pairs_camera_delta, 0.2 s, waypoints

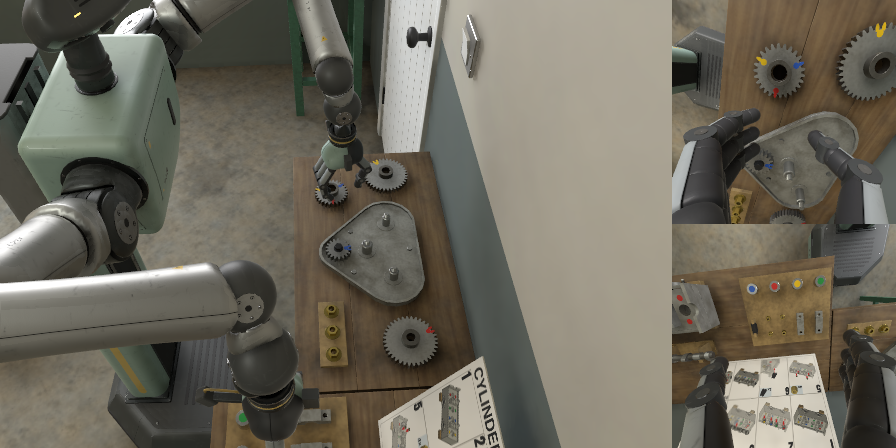R -78 291 805, 1 62 78, -2 -78 62, 126, tips 0 -75 145, 23 74 147, 0 74 147, -23 74 147. L 16 -91 1339, 1 63 78, 97 -21 15, 55, tips 0 37 145, 23 -35 147, 0 -36 147, -23 -35 147. Base. Camera 1093, -1 -62 -78

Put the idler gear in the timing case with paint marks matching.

R: position x=+0 y=+0 z=+0 rotation rx=-0.1 ry=+0.1 rz=+0.0 | L: position x=-7 y=-11 z=+12 rotation rx=+0.1 ry=+5.9 rz=+7.5 grip=+1 thumb thumb_x=+0 thumb_y=+1 thumb_z=+0 index index_x=+0 index_y=+0 index_z=+0 middle middle_x=+0 middle_y=+0 middle_z=-1 ring ring_x=+0 ring_y=+0 ring_z=+0 | base forward=+0 left=+0 turn_left=+0.0
